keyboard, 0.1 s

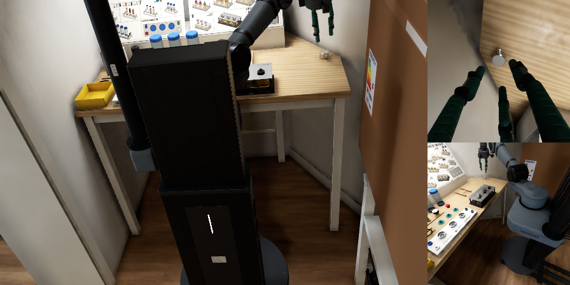R 339 696 1560, 14 98 16, -64 21 -74, 54. Base. Camera 1632, -9 60 79, 99 15 0

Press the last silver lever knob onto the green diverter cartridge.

> f12
